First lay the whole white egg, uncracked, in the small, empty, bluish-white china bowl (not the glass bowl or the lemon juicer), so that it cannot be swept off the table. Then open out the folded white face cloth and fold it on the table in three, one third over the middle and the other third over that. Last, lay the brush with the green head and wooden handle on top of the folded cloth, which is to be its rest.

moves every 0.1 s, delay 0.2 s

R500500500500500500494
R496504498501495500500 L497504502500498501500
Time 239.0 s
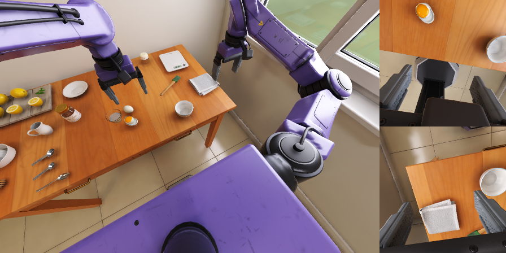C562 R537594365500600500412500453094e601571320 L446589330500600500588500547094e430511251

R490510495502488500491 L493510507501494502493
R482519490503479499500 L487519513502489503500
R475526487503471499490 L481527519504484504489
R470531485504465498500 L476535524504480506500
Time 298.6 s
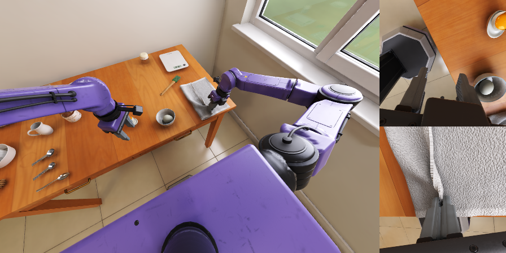C562 R528651360467594493585533542004e608576311 L438614306500600500513500599047e402519242

hold
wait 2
R504489502500500496500
R510479505501500492497
R525472513502500487500
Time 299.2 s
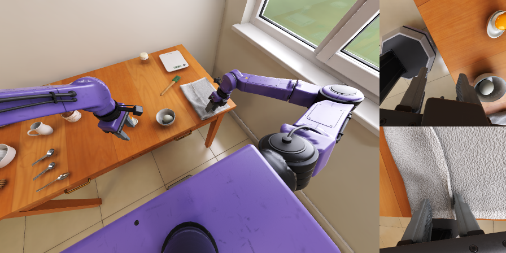C562 R529652360466594494584533543036e608576311 L438614306500600500513500599047e402519242

R539473521503500482496
R551483528503500480500
R556495530503500481500
R549503527503500484500
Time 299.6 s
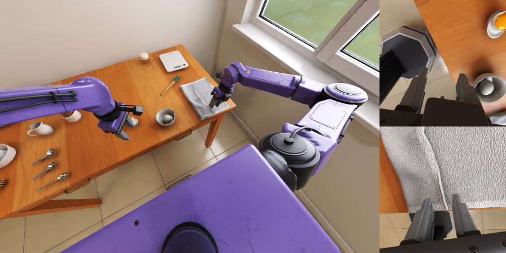C562 R535644364478597496587522544031e609574311 L438614306500600500513500599047e402519242

R539504521502500488500
R523503512501500492500
hold
hold
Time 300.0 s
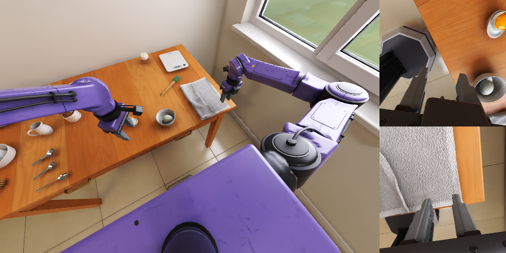C562 R552643373497600499590504544031e608574311 L438614306500600500513500599047e402519242

hold
hold
R501511501501499500500
R502521501
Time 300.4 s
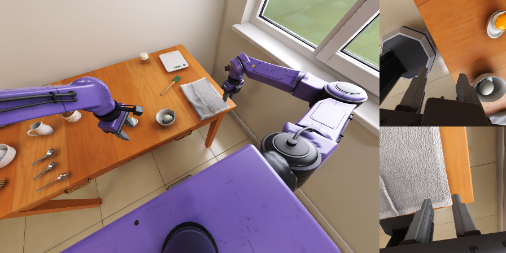C562 R555644374500600499590500544031e608574312 L438614306500600500513500599047e402519242

R502528502
R502528501
R501524501e497509501
R501519500
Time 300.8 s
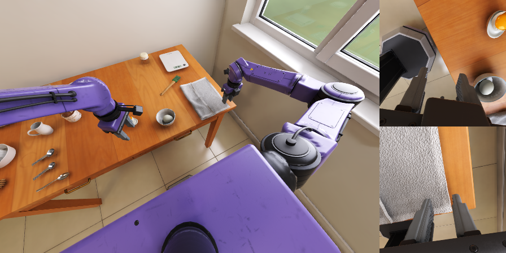C562 R555650375500600500589500545031e608575312 L438614306500600500513500599047e402519242

R501512500
R500506500501500500500
R500502500
hold
